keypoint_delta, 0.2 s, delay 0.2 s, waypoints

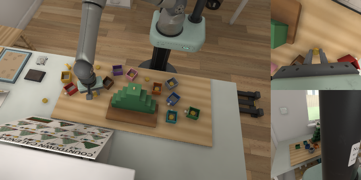R -196 782 377, 1 100 0, -96 1 -26, 23. Base. Camera 819, 2 89 46, 100 -2 0

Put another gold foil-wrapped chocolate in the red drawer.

R406460519506496520526502500 B500500500
